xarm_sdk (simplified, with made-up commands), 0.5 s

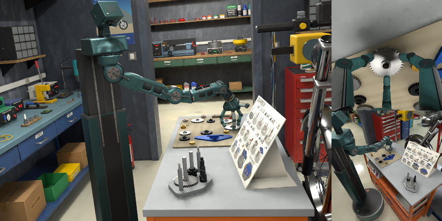R 281 606 32, 0 0 -100, -4 -100 0, 69, tips 0 -42 151, 36 21 152, -39 22 152. Base. Camera 1751 -726 633, -83 51 -24, 54 84 -9
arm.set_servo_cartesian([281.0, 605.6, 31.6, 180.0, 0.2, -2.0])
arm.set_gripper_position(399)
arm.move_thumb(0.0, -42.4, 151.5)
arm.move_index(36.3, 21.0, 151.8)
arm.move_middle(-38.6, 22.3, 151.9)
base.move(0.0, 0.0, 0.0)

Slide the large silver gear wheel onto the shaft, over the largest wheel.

arm.set_servo_cartesian([281.1, 607.0, 60.1, 180.3, 0.1, -2.1])
arm.set_gripper_position(312)
arm.move_thumb(0.0, -19.8, 145.2)
arm.move_index(8.1, 4.8, 140.6)
arm.move_middle(-8.3, 5.1, 140.6)
